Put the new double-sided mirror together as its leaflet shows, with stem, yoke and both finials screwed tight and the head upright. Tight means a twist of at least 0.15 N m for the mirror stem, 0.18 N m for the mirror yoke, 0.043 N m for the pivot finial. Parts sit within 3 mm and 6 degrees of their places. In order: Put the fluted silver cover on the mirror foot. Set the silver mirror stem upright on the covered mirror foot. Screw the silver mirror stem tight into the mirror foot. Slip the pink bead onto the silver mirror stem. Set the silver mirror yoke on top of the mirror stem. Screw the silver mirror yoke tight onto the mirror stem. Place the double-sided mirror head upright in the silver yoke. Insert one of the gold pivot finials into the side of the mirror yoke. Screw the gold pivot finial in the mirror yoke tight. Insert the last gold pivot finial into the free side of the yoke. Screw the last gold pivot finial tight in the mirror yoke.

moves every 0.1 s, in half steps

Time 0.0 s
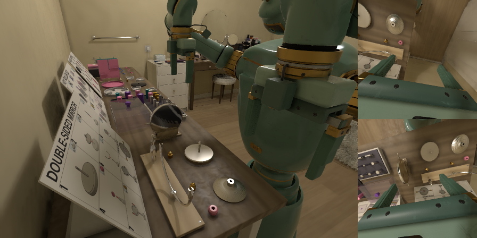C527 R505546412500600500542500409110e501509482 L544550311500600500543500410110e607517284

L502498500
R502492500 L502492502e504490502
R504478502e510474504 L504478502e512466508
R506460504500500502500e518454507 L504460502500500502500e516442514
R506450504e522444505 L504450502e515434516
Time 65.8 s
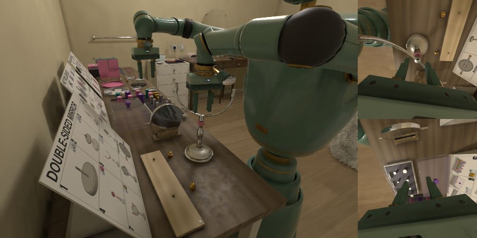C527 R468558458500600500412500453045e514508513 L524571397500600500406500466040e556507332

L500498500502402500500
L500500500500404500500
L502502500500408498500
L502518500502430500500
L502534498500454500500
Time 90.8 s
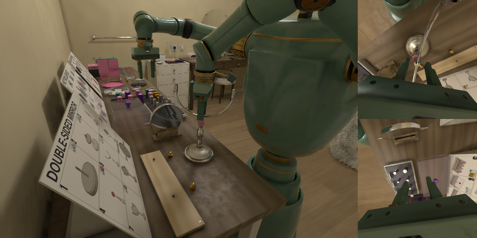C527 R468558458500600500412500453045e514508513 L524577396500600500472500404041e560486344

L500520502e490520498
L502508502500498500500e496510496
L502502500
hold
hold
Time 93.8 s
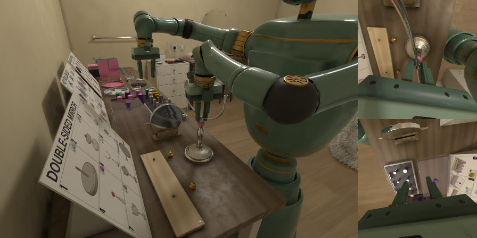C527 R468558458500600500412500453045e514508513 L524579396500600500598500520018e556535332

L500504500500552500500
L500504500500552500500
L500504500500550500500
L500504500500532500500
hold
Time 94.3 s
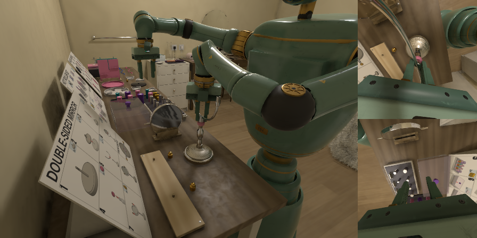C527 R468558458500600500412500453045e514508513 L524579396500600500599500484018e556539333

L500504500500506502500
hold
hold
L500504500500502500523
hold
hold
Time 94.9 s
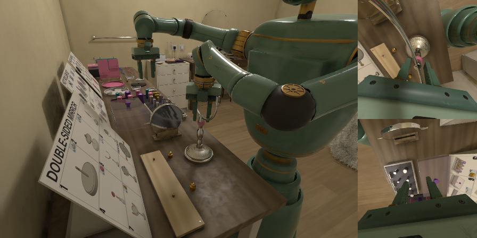C527 R468558458500600500412500453045e514508513 L524580396500600500599500483035e556540333

hold
L502492502
L502468502
R504500496500496500500 L502442498500496500500
R519506477500470500500 L499428484500474500500
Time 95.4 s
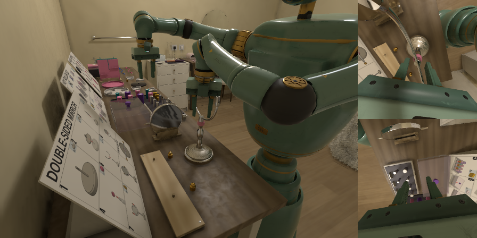C527 R468558458500600500412500452045e513508513 L524573396500600500599501484041e555534332

R536514451500440500500 L495428470500448500500
R550522432500416500500 L491450456500426500500
R558526424500400500500 L490476446500410500505
R562528422498396500500 L490490444500402500500
R562534426498396498500 L490494444502402500500
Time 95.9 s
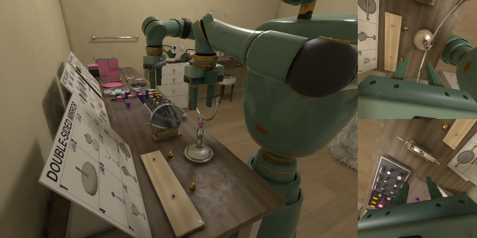C527 R481564440500600500472500404045e509508506 L522562384499600500585501552046e559517323

R556552440500398498500e479502459 L490494444502402500497
R543566455500410500500 L490494442500404500500
R529560477498440500500 L490494438500404500500
R514548494498468500500 L494494434500402498500
R506530500500486500500 L498492424500404498500
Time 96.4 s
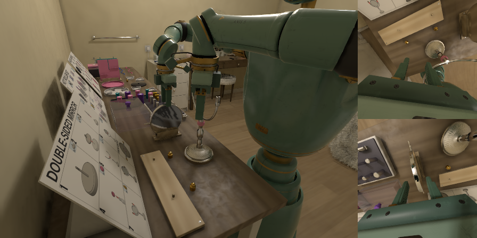C527 R491579430500600500540500408045e505511499 L519561367500600500508500600043e567508313

R504516502500494500500 L505492414500408500500
L513494406500422500505
L521494405500440500500
L531492405498462500497
L539492407498482500500
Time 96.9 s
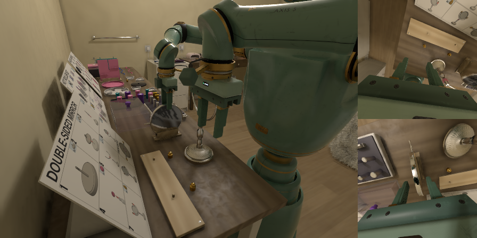C527 R491581430500600500542500409045e505512499 L523559342499600500445499584045e582503299

L543492407
L541492413
L530494435
L519496461
L513498478
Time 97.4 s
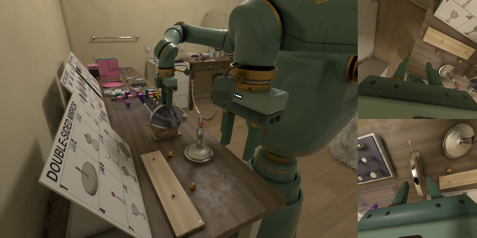C527 R491581430500600500542500409045e505512499 L532558322499600500443499582045e597506290

L506498488
L504498494
hold
hold
hold
R500514500
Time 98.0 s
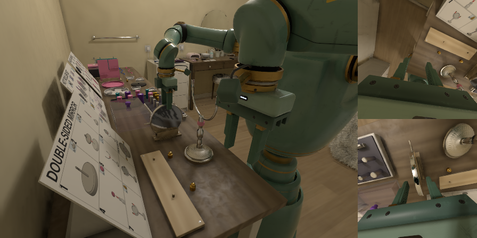C527 R491581430500600500542500409045e505512499 L533558320499600500443500582045e598506289

R498528500
R498526500
R500516500500500500460
R502506500500500500460
R502500500500498500472
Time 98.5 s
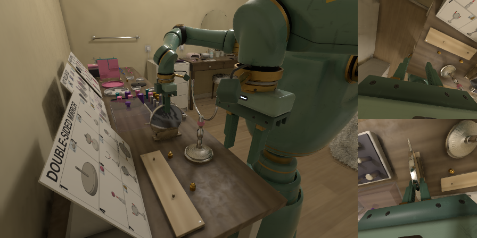C527 R491587430500600501542500409011e505515498 L533558320499600500443500582045e598506289

hold
hold
hold
hold
R500474500
R500450500500502500500
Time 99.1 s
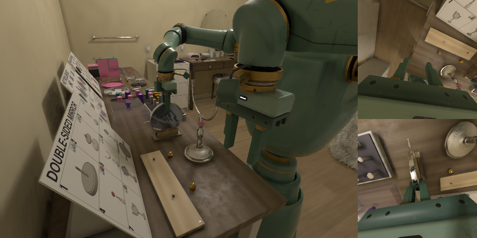C527 R490583430500600500543500410012e505514499 L532558320500600500443500582045e598506289

R500438490500516500500
R499438476500536500500
R493444454500566500500
R490450438500590500500
R492454432500600500500
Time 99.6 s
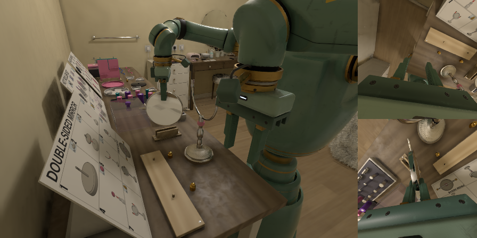C527 R489568419501600501486501401012e503508491 L532558320500600500443500582045e598506289

R494454430500602502500
R498452430500602502500
R508446430498602502500
R530438437498592502500
R552432446498578500500
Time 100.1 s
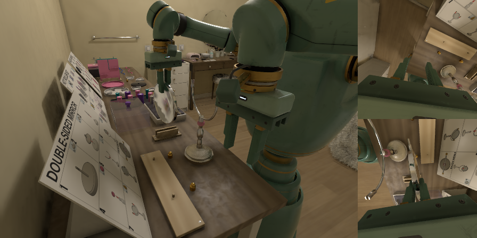C527 R493553400500600500413500451012e501503473 L532558320500600500443500582045e598506289

R569434464500554500500
R583438481500528500500
R590440491
R588444497500502500500
R568458498
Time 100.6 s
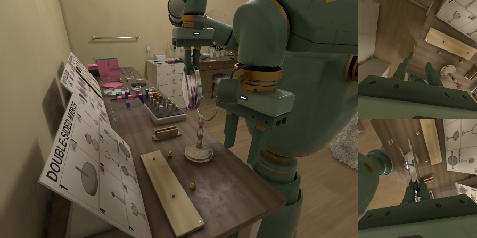C527 R515537395500600500405500470012e504494466 L533558320499600500443500582045e598506289

R544474499
R526486499
R514490500
hold
hold
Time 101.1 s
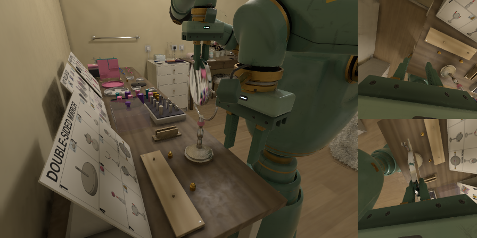C527 R520535395500600500405500469012e505492465 L532558320499600500443500582045e598506289

R502498500
hold
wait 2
R514498504
R524500509
R522504509
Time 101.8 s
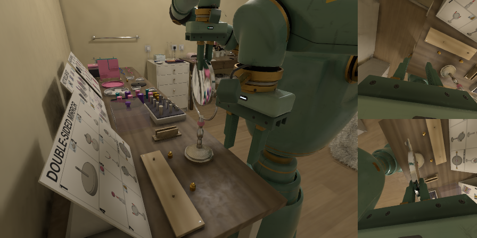C527 R523535396500600500405500469012e505492465 L532558320499600500443500582045e598506289

R514508506
R508510502
R504512500
R502512500
R500512502
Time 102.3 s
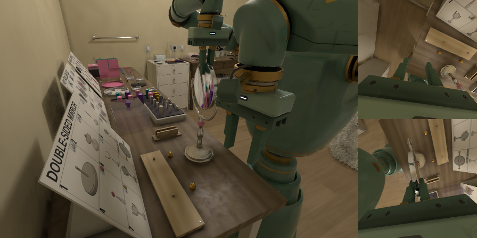C527 R524538396500600500405500469012e504494465 L533558320499600500443500582045e598506289

R500514502
R502514502
R502512500
R502510500
R502506500
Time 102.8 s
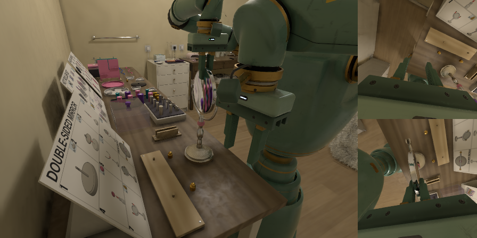C527 R524542396500600500405500469012e503496465 L533558320499600500443500582045e598506289

R502502502
hold
hold
R502504502500502500528
hold
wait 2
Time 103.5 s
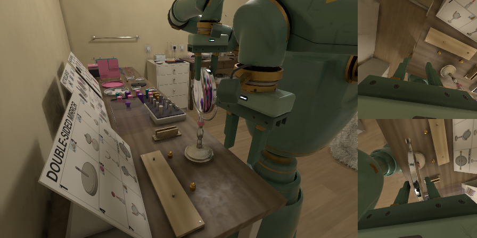C527 R524543397500600500405500470040e503497465 L533558320499600500443500582045e598506289

R500484500 L498508508500484500500
R500460500 L491526520500456500500
R500444506500502500500 L485544532500428500503
R497440516500506500500 L481556539500408500500
R493454540500516500505 L481560543500402500494e461496521
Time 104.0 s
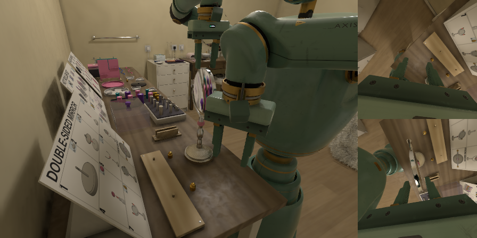C527 R524532398500600500404500472040e505490467 L529567326500600500410500545048e593506292

R486476572500528500500 L481562545502400500500e461496523
R481492597500536500500 L479562545500398500500
R481498605500540500500 L479560543500398502500
R479500605502542498500 L481562541500398502500
R475502603502542500500 L481564541502396500500
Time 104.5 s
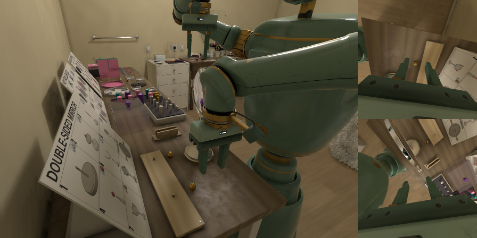C527 R519529422500600499400500505045e508493492 L523584338500600500413500451042e580507300

R467510599502544500500 L481564543502396500496
R455518593502546500500 L481562543500398500500e453504545
R441528582502548500500 L481564543500396500500
R432536566502548500500 L479560541500400502500
R424544550502546500500 L483550535500414502500
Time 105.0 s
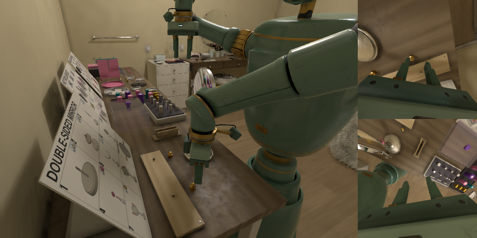C527 R505535446500600499412501547045e516502514 L518602350500600500492500400038e567510312

R415552535502544500500 L489536526500438500500e479524523
R411556527502542502500 L494520516502464500503e492528506
R411556525502542502500 L496512508502478502500e498522498
R413556527502542502500 L500506504500488502496e500510498
R413556527500540502500
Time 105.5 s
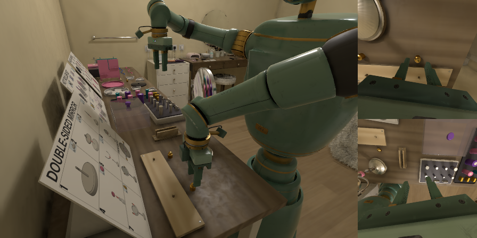C527 R482549454501600500437501578045e515509516 L516609354500600500528501404036e564515316

R425548524500534502500
R445534516502526502500 L500498500
R468520509502516504500
R482510503500508504500
R492504502500504502500
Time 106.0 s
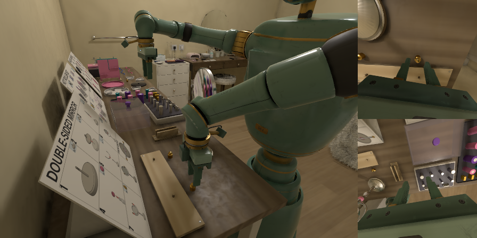C527 R468558458500600500455500589045e513512514 L516608354500600500527500404037e564515316

R496502502
hold
hold
hold
L500516498
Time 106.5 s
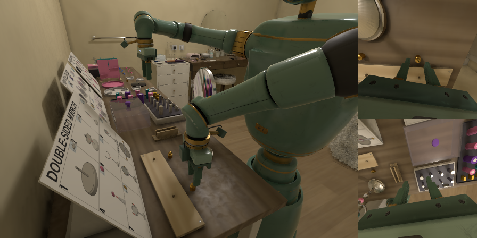C527 R468558458500600500456500590045e513512514 L516608354500600500527500404037e564515316

L498532496
L498530498
L500516500500500500464
L500506500
L500502500500498500500
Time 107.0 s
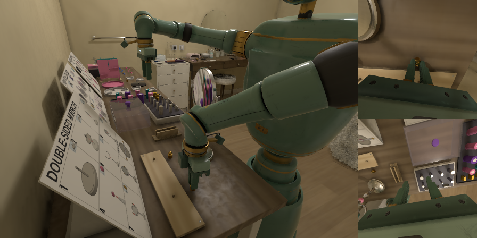C527 R468558458500600500456500590045e513512514 L515614353500600500528500404012e563519316

hold
hold
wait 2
L504476498
L510450496500498500500
L522428491500494500500
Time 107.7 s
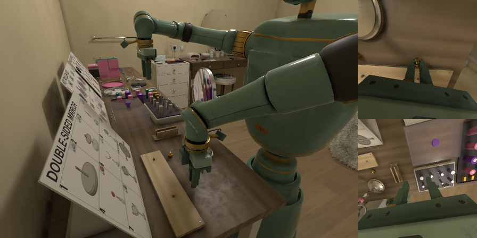C527 R468558458500600500456500590045e513513514 L516609353500600500529500404012e564516315

L534416485500490500500
L543412481500488500500
L545408481500486498500
L540408487500478498500
L536404495500466498500
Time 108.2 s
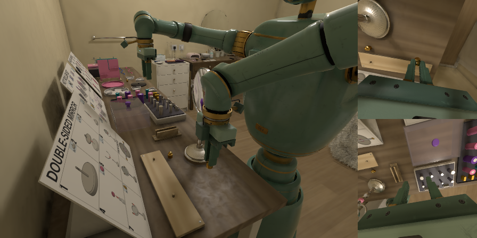C527 R468558458500600500456500590045e513512514 L526585349499600500542501409012e576497307

L528400509500452498500
L519398521500438498500
L513402530500428498500e525436525
L507404538502422498500e519450525
L505404542502420498500e517446537
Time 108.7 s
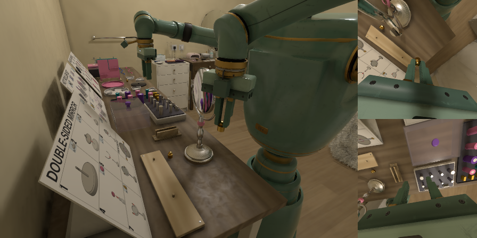C527 R468558458500600500456500590045e513512514 L531558355499600500586501449012e584478312

L502406548500422498500e515446544
L502416558500432500500e510446556
L502428566500446500500
L500454558500468500500
L501478542502488500500
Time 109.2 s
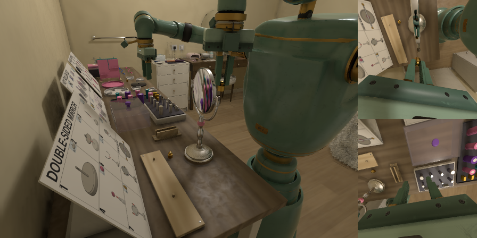C527 R468558458500600500456500590045e513513514 L532538370500600500600500502012e587464327

L499490524
L500496512500500500500
L502498506500500500500
hold
hold
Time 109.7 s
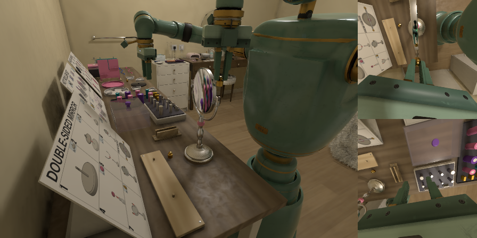C527 R468558458500600500456500590045e513513514 L532537374500600500600500504012e586463330

hold
hold
L500516500
L500534498
L500532498
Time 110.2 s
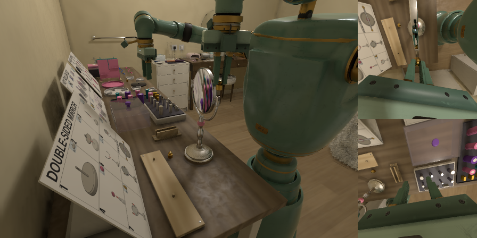C527 R468558458500600500456500590045e513513514 L532540373500600500600500504012e585465329

L500522500
L502518500
L502516500
L502514500
L500512500500506500500
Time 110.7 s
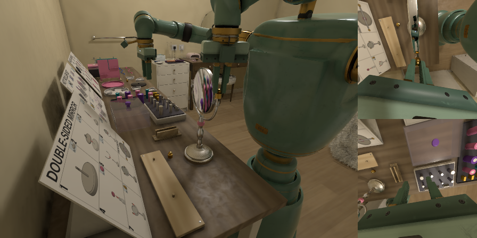C527 R468558458500600500456500590045e513513514 L532546373500600500600500504012e583466329

L500506500500542500500
L500504500500582500500
L500504500500600500500
L500504500500602500500
L500504500500604500500
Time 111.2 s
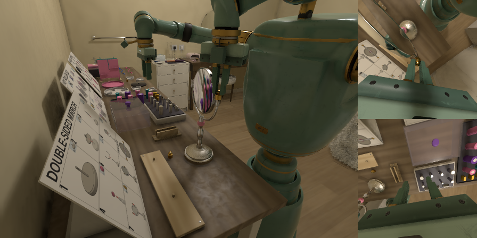C527 R468558458500600500456500590045e513513514 L531546373500600500584500446012e579475321

L500504500500604500500
L500504500502604500500
L500504500500602500500
L500504500500602500500
L500504500500604500500
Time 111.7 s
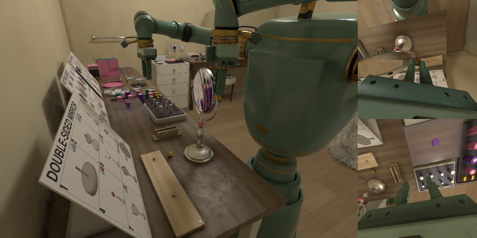C527 R468558458500600500456500590045e513513514 L531546373500600500492500400012e574487315

L500504500500602500500
L500504500500602500500
L500504500500604500500
L500504500500604500500
L500504500500602502500e484554494
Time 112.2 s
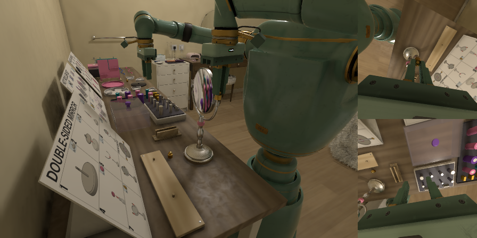C527 R468558458500600500456500590045e513513514 L531546374500600500413500451012e570499313

L500504500500602502500
L500504500500602500500
L500504500500602500500e486550504
L500504500500604500500
L500504500500604502500e490536506
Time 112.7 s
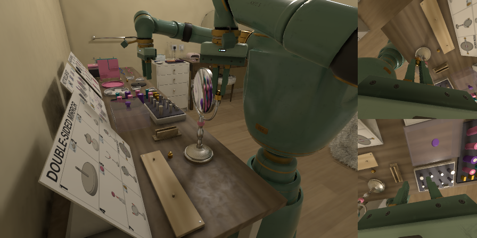C527 R468558458500600500456500590045e513512514 L531546374500600500410500544012e566511313

L500504500500602502500e496516502
L500504500500604500500e500506498
L500502498500604500500e500502500
L500502498500602502500e500504500
L500502498500604502500e500502500
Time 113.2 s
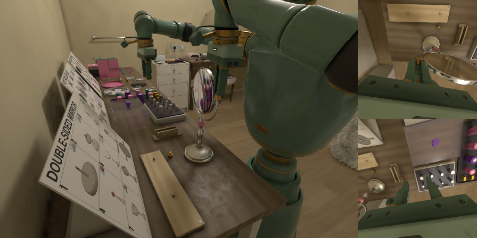C527 R468558458500600500456500590045e513512514 L532546374500600500486499599012e566513313

L500502500498604500500e500498500
L500502500498604500500e500500500
L500502500500602500500e498504502
L500500498500602500500e500504498
L500500498500596500500e502498498
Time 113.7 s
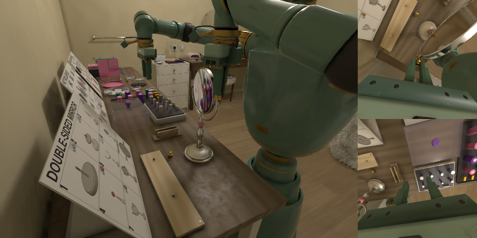C527 R468558458500600500456500590045e513513514 L532547373500600500574500567012e566513313

L500500500500560502500
L500500500500520502500
L500500500500504500500
hold
hold
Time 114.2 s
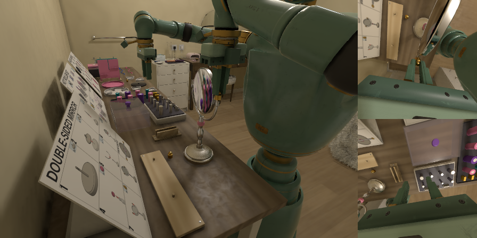C527 R468558458500600500456500590045e513512514 L532547373500600500590500544012e566513313

L502500500500500500515
L502500500500500500507
hold
hold
L500498500500496500500
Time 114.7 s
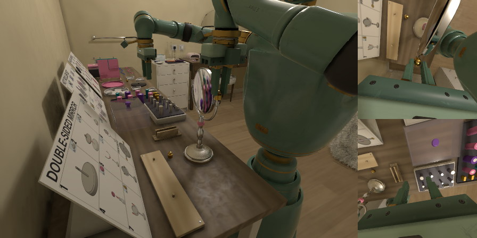C527 R468558458500600500456500590045e513512514 L532547373500600500589500545019e566514313

L500490500500484500500
L500482500500466500500
L502486500500436500500
L502492500500410500500
L502496500500398500500
